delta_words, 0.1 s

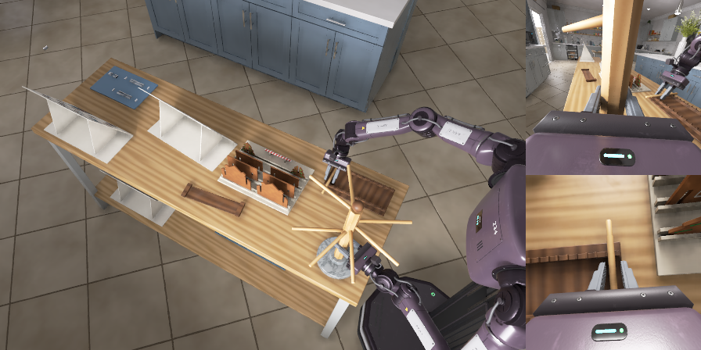R 272 1491 937, -23 88 -41, -87 0 49, 27. L 262 1355 581, -68 1 73, 73 1 68, 38. Base. Camera 2375, -2 84 54, 100 2 0

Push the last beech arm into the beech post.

R up 1 tipaway 0 L left 1 up 4 away 1 ccw 9 tipleft 1 close 38 B500500500
